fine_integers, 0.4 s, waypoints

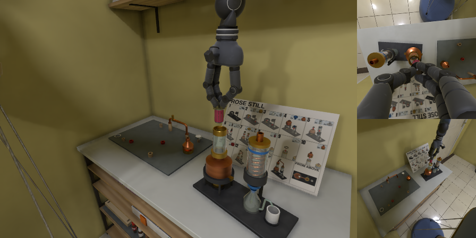R 617 -467 354, 1 7 -100, 17 98 7, 0, tips 0 -12 177, 15 8 179, -15 6 178. Base. Camera 102 -747 535, 68 62 -38, 65 -75 -5
61714,-46688,35429,2711,31245,1085,0,0,-1164,17668,1517,818,17854,-1517,608,17820,0,0,0

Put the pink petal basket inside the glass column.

61475,-47326,34040,2709,31233,1049,15,0,-894,17603,1517,590,17774,-1517,400,17756,0,0,1
